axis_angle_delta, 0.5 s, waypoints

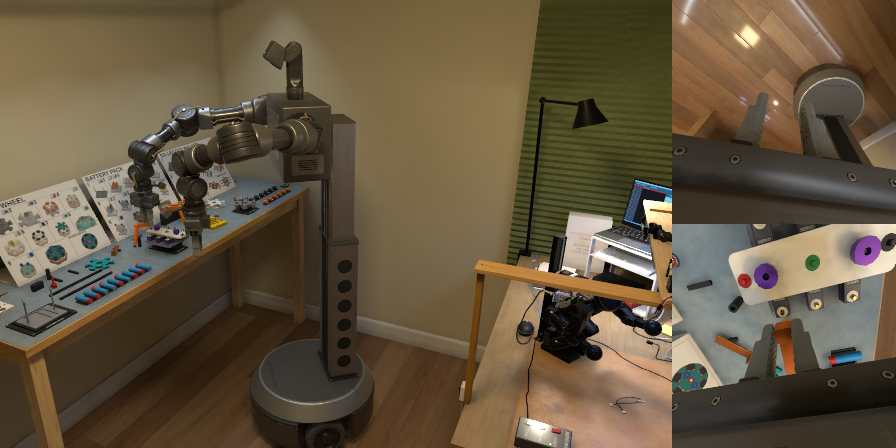R 629 -126 125, -1 0 -100, -77 64 0, 17. L 447 373 199, 0 0 -100, -17 -98 0, 34. Base. Camera 445 2007 900, -25 -90 -36, -96 26 0

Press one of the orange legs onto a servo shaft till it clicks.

right position: 0.0 -0.3 -3.0; rotation: 0.22 -0.97 -0.05 0.7; gripper: 0.0
left position: -0.1 -0.2 0.1
base: 0.0 0.0 0.0
